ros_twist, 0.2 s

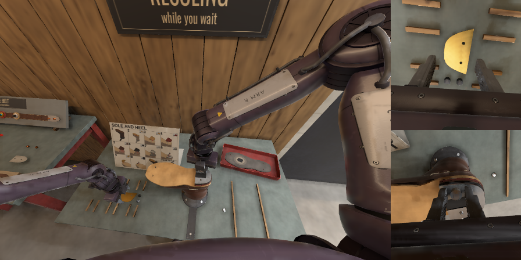R 390 -50 269, 0 0 -100, -32 -95 0, 27. L 380 359 51, 0 0 -100, 99 -16 0, 62. Base. Camera 136 -4 800, 68 -5 -74, -7 -100 0

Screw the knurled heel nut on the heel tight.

right_twist: {linear: {x: -0.002, y: 0.001, z: 0.001}, angular: {x: 0.00, y: 0.01, z: 0.63}}
right_gripper: {position: 0.000}
left_twist: {linear: {x: 0.000, y: 0.000, z: 0.000}, angular: {x: 0.00, y: 0.00, z: 0.00}}
left_gripper: {position: 0.062}
cmd_vel: {linear: {x: 0.000, y: 0.000}, angular: {z: 0.00}}
